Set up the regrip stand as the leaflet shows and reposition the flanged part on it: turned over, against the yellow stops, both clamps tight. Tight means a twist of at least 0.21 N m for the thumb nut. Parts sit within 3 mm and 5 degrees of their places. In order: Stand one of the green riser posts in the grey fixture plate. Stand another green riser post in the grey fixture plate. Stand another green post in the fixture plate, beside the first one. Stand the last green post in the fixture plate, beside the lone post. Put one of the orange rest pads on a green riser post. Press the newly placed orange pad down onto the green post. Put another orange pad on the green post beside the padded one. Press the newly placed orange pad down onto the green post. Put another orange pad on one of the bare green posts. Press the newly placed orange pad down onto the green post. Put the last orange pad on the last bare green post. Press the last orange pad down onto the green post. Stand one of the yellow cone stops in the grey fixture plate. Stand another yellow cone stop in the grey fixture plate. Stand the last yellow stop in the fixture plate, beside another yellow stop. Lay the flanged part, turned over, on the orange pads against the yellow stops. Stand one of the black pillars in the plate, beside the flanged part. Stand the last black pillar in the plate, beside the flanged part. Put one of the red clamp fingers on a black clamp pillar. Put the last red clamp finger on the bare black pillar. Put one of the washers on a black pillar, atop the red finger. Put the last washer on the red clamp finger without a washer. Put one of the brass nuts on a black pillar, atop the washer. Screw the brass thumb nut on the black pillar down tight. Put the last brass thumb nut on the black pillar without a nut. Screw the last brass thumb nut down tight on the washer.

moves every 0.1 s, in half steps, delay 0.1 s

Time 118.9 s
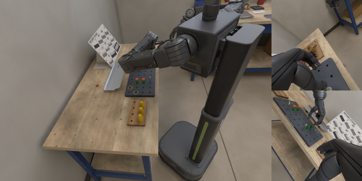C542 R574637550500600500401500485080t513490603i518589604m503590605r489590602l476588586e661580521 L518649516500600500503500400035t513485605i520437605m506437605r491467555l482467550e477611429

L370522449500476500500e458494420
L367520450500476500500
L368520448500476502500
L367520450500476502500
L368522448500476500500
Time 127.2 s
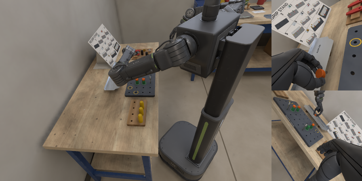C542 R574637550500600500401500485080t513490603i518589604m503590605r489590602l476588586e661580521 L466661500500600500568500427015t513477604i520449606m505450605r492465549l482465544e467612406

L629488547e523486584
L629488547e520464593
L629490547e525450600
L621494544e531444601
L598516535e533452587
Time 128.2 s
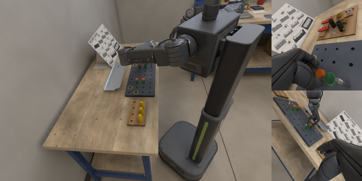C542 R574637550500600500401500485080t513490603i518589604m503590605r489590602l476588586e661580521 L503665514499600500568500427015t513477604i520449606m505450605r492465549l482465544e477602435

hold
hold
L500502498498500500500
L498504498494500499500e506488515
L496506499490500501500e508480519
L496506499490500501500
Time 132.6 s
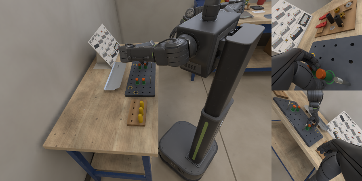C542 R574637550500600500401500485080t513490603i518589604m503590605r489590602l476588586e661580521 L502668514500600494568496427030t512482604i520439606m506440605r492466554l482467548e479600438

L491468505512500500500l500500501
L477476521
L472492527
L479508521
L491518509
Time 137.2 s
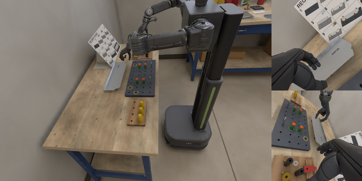C542 R507637577500600500432500427080t513490603i518589604m503590605r489590602l476588586e593580609 L467647506500600500599500484035t513484605i520437606m506437605r492466556l482467549e498584428

hold
hold
hold
hold
hold
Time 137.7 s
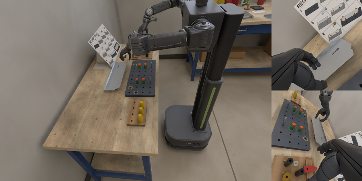C542 R507637577500600500432500427080t513490603i518589604m503590605r489590602l476588586e593580608 L467647506500600499599500484035t513484605i520437606m506437605r492466556l482467549e498584428

L511500465500506500500t499502499i500498499m500499500e499482474
Re498504500 L517504434500514500500t499503499m500498500e502470438
L525508398500520500500i500498500e507470398
L530510379500524500500
L533510369500528498500
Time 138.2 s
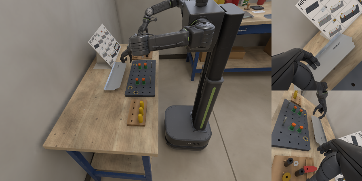C542 R507637577500600500432500427080t513490603i518589604m503590605r489590602l476588586e593580608 L469648495499600499597500477039t512487604i520435605m506435605r492466556l482467549e498580420

L534510365500528498500
L536510365500528498500
L536510365500528498500
L536510365500528500500
L534512365500528500500
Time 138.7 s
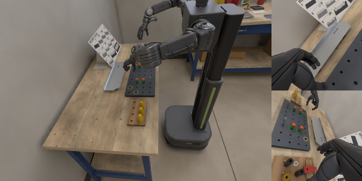C542 R507637577500600500432500427080t513490603i518589604m503590605r489590602l476588586e593580608 L476651468500600500591500458040t512487604i520435605m506435605r492466556l482467549e507580391

Re496504499 L534512363500528498500e600490382
L534510365500528498500
L533510367500528498500e618500400
L533510367500528500500e626514412
L533512367500528500500e631518422
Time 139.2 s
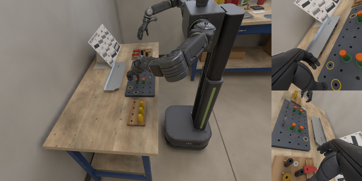C542 R507637577500600500432500427080t513490603i518589604m503590605r489590602l476588586e593580608 L481653444500600500582500442040t512487604i520435605m506435605r492466556l482467549e528579366

L534510365500528500500e627518438
L534512365500528500500
L531510369500528500500
L528508381500524500500
L525506400500522500500
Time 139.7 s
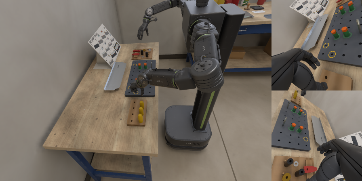C542 R507637577500600500432500427080t513490603i518589604m503590605r489590602l476588586e593580608 L489655414500600500567500426040t512487604i520435605m506435605r492466556l482467549e554582353

L517504434
hold
L504502486500504500500
L502500496
hold
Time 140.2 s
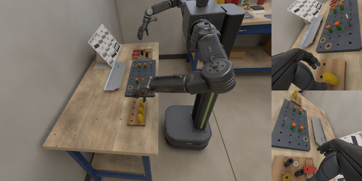C542 R507637577500600500432500427080t513490603i518589604m503590605r489590602l476588586e593581608 L491656403500600500561500421040t512487604i520435605m506435605r492466556l482467549e563583351

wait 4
L502500502
hold
hold
hold
L502526500
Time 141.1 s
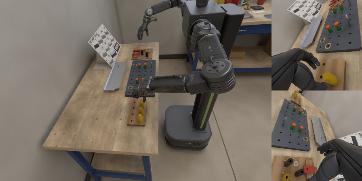C542 R507637577500600500432500427080t513490603i518589604m503590605r489590602l476588586e593581608 L491656403500600500561500421040t512487604i520435605m506435605r492466556l482467549e563583351

L502552500
L502564500
L502560500
L504540499
hold
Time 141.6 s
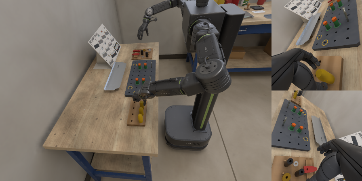C542 R507637577500600500432500427080t513490603i518589604m503590605r489590602l476588586e593581608 L491665403500600500561500421040t512487604i520435605m506435605r492466556l482467549e559583352

L504506499
hold
hold
hold
Lt500495500i500505500m500505500
hold
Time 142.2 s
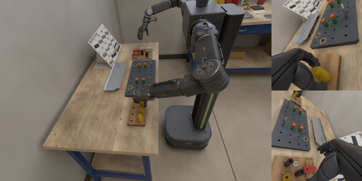C542 R507637577500600500432500427080t513490603i518589604m503590605r489590602l476588586e593580608 L491668403500600500561500421039t512487604i520435605m506435605r492466556l482467549e557583352

Lt500495500i500505500m500505500
Lt500496500i500505500m500505500
Lt500497500i500505500m500505500
Lt500497500i500505500m500505500
Lt500497500i500505500m500505500
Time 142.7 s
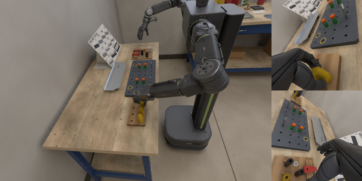C542 R507637577500600500432500427080t513490603i518589604m503590605r489590602l476588586e593580608 L491668403500600500561500421025t512481604i520443605m506443605r492466556l482467549e557583352

Lt500496500i500501500m500501500
L502500500i500502499m500502499
Lt501491498i499504498m499504498r500500498l501500499
Lt501487497i499507498m499507497l501500498
Lr500500497
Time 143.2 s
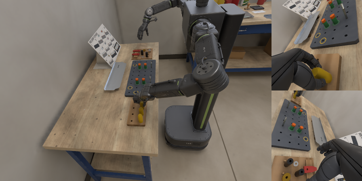C542 R507637577500600500432500427080t513490603i518589604m503590605r489590602l476588586e593580608 L491668403500600500561500421021t513479604i520445605m505445605r492466555l482467549e557583352

L502484500t501487497i499508499m500507498l500500498
L502458500i499508498r500500498l500500498
L501434504r500500498
L500422512r500500498l501499498
L500424532
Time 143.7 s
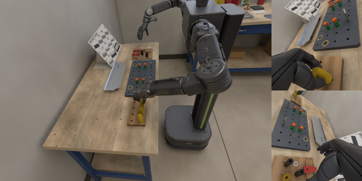C542 R507637577500600500432500427080t513490603i518589604m503590605r489590602l476588586e593580608 L491661404500600500561500421020t512479604i520446605m505446605r492466551l482467546e560583352

L496432560r500500498l500500498
L492450590
L491470616r500500498l500500499
L491486632
L492496640
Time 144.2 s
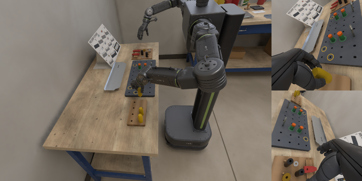C542 R507637577500600500432500427080t513490603i518589604m503590605r489590602l476588586e593581608 L490650419500600500561500421020t512479605i520446605m505446605r492466549l482466544e557582353

L492498642r499499499l500499499e376492552
L491498644e374496566
L491498644
L491498644
L492498642r500499499
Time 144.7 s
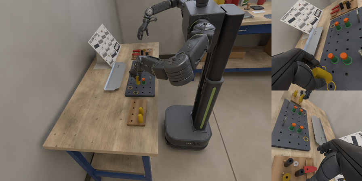C542 R507637577500600500432500427080t513490603i518589604m503590605r489590602l476588586e593581608 L487650448500600500561499421020t512479605i520446605m505446605r491466548l482465543e532581363

L490498642
L492498642
L489498644e414516622
L491498644e422512631
L490498642
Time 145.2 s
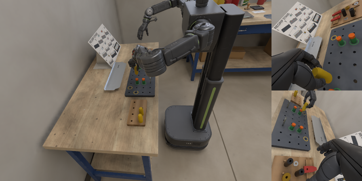C542 R507637577500600500432500427080t513490603i518589604m503590605r489590602l476588586e593581608 L484650478500600500561500421020t512479605i520446605m505446605r491465547l482465543e511585385

L492500642
L490500640
L490498640
L490498640e479514643
L490508636e490516640
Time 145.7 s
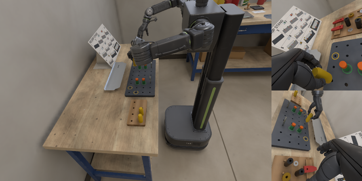C542 R507637577500600500432500427080t513490603i518589604m503590605r489590602l476588586e593580608 L482651507501600500561499421020t512479605i520446605m505446605r491465547l482465543e500588412

L491524628e501522633
L493546602
L495566566
L498564532
L501544510
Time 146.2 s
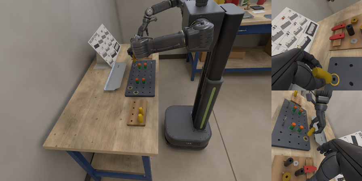C542 R507637577500600500432500427080t513490603i518589604m503590605r489590602l476588586e593580608 L480657529501600500561499421020t512479605i520446605m505446605r491465547l482465543e500593436

hold
hold
hold
hold
hold
hold
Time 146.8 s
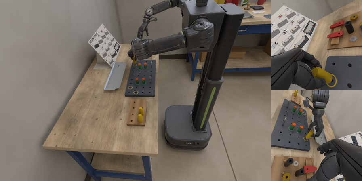C542 R507637577500600500432500427080t513490603i518589604m503590605r489590602l476588586e593580608 L480662530500600500561500421020t512479605i520446605m505446605r491465547l482465543e501597439

L501498496
L501498494
hold
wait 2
L502502498498500498500
L500506498497500496500
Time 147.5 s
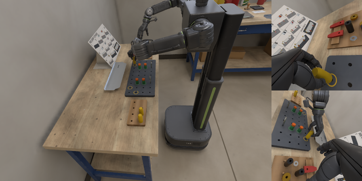C542 R507637577500600500432500427080t513490603i518589604m503590605r489590602l476588586e593580608 L480662530500600500561500421020t512479605i520446605m505446605r491465547l482465543e501597438

L500506498
L500504498
hold
hold
hold
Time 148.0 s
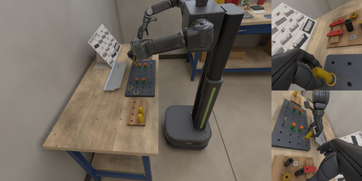C542 R507637577500600500432500427080t513490603i518589604m503590605r489590602l476588586e593580608 L480664530502600499561498421020t512479605i520446605m505446605r491465547l482465543e501597439

Lt500486496m500505498r500499500
L502500498
L502502498
L502506498
L502508498
L502512498
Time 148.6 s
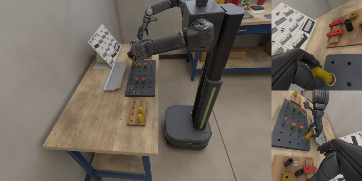C542 R507637577500600500432500427080t513490603i518589604m503590605r489590602l476588586e593580608 L480664530502600499561498421020t511478604i520446605m505446605r492464547l482465543e501598440

L502516498
L502518498
L502514496
hold
Lt502487496
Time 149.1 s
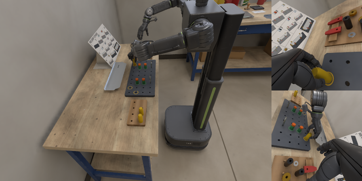C542 R507637577500600500432500427080t513490603i518589604m503590605r489590602l476588586e593580608 L480668530502600499561498421020t511478604i520446605m505446605r492464547l482465543e502600440

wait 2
Lt501493499i499504499m500503499
Lt499500500i500500501m500500501
Lt500501500i500499500m500499500
Lt500501500i500498500m500498500
Lt500502500i500498499m500498499
Lt500503500i500497500m500497500
Lt501508500i500491500m500491500r500500501l500500502
Lt501506500r500502505l500501503
Lr500501504l500502505
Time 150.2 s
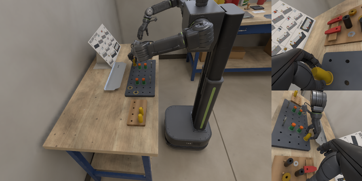C542 R507637577500600500432500427080t513490603i518589604m503590605r489590602l476588586e593580608 L480668530502600499561498421030t511483604i520440606m505440605r492464547l482465543e502600440

Ll500501503
Lr500500502l500500503
hold
Lr500500502
Lr500500502l500500501
L502480498
L502444498e490464497
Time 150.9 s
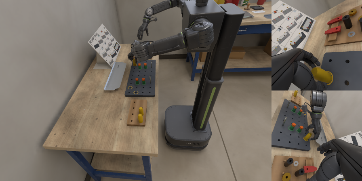C542 R507637577500600500432500427080t513490603i518589604m503590605r489590602l476588586e593580608 L480668530502600499561498421040t512488604i520434606m505434605r492465553l482467549e502600440

L503424476r500501501l501500501e484450472
L504424440e482450435
L507446400e485458399
L509468372
L513486356500500500500
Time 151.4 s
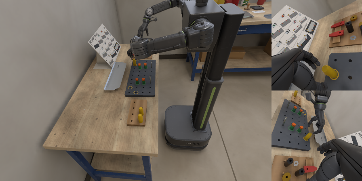C542 R507637577500600500432500427080t513490603i518589604m503590605r489590602l476588586e593580608 L480656523501600499561498421040t512487604i520434606m505434605r492466555l482467550e499592431

L513496352
L513500350e528486362
L513502350e538480364
L513502350e550482365
L514504348e559482371
